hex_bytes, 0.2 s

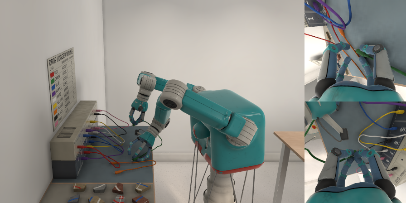R -83 521 1340, -31 95 -1, -69 -22 69, 4, tips 0 -13 120, 6 0 118, 0 5 117, -13 0 121. L -71 627 1181, -57 64 -52, -14 55 83, 35, tips 0 23 122, 26 0 123, 0 -26 123, -23 0 122. Base. Camera 650, 0 29 96, 100 -2 0

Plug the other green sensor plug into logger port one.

800800800800800800FFF800800800800800800800800800800800800800800800800800800ACF80082D80C8008008008008008007E180080E800800800
